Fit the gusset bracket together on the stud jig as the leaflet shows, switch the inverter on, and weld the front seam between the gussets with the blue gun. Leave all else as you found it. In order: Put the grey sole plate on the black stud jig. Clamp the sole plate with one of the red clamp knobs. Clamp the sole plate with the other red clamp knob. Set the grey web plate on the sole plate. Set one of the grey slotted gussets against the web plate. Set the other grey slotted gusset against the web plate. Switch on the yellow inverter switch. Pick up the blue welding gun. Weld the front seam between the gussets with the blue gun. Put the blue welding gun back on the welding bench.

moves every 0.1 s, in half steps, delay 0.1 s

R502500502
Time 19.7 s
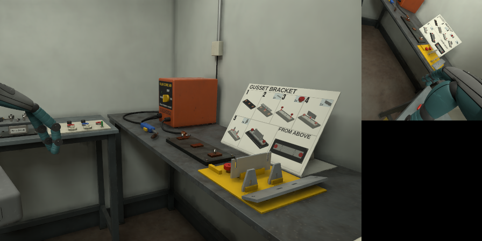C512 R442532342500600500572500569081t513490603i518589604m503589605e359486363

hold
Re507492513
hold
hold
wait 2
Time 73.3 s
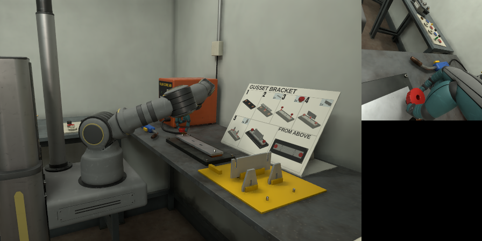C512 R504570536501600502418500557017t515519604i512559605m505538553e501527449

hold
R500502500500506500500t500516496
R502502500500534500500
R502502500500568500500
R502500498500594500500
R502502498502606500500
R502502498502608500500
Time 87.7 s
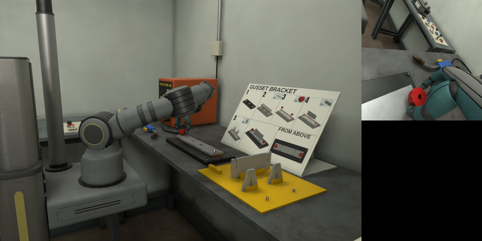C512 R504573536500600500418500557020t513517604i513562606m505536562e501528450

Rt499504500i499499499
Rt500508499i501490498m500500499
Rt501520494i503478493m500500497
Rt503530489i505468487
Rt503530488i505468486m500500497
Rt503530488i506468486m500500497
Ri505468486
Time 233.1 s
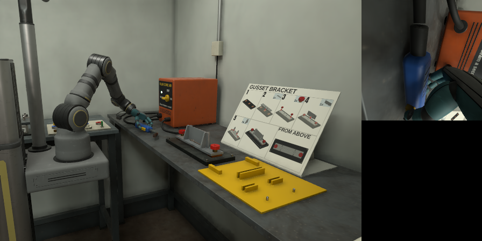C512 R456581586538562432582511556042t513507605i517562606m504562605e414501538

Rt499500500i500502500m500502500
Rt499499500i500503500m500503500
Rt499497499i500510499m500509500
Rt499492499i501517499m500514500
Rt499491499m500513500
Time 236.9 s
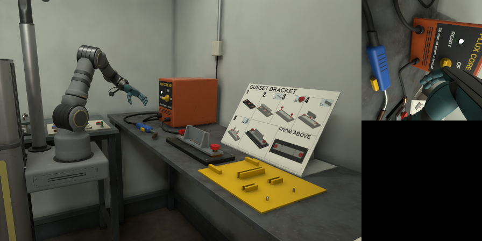C512 R446549588538562432582511556068t512499604i518580605m503579605e407493528

done
